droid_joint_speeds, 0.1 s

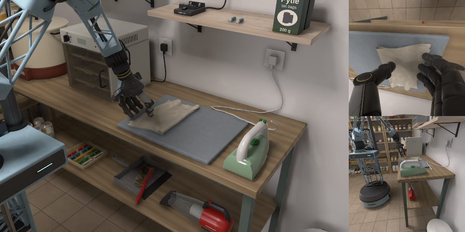R joints -53 33 42 118 -65 35 -36, 139 641 948, 19 29 -94, -98 6 -18, 57, tips 0 -41 176, 30 46 179, 0 39 178, -30 40 178. Torso joints 488. Camera 965 -274 1631, -51 70 -50, 81 59 0

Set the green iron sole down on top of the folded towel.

[0.38, -0.01, 0.09, -0.18, 0.24, 0.11, -0.65, 0.61, 0.000, 0.000, 0.000, 0.000, -0.016, 0.000, 0.000, 0.000, 0.000, 0.000, 0.000, 0.000, 0.000]
